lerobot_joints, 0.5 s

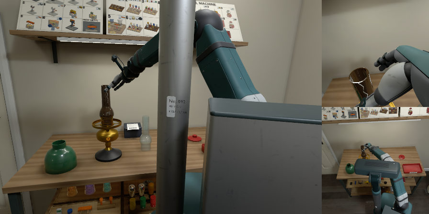R joints -50 25 86 10 63, 492 580 376, -7 76 -64, 100 9 0, 89, tips 15 -5 125, 21 98 126, 4 99 126. Torso joints 618. Camera -349 129 504, 95 21 -23, 22 -97 2
{"j1.pos": -50.4, "j2.pos": 25.3, "j3.pos": 85.9, "j4.pos": 9.8, "j5.pos": 63.1, "grip.pos": 92, "thumb_x.pos": 14.6, "thumb_y.pos": -5.3, "thumb_z.pos": 124.8, "index_x.pos": 20.6, "index_y.pos": 98.4, "index_z.pos": 125.6, "middle_x.pos": 3.7, "middle_y.pos": 98.6, "middle_z.pos": 125.5, "t1.pos": 618.1}

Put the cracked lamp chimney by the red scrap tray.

{"j1.pos": -51.4, "j2.pos": 29.4, "j3.pos": 86.4, "j4.pos": 5.1, "j5.pos": 63.3, "grip.pos": 93, "thumb_x.pos": 14.7, "thumb_y.pos": -5.8, "thumb_z.pos": 124.4, "index_x.pos": 20.5, "index_y.pos": 98.6, "index_z.pos": 125.6, "middle_x.pos": 3.7, "middle_y.pos": 99.4, "middle_z.pos": 125.5, "t1.pos": 618.1}
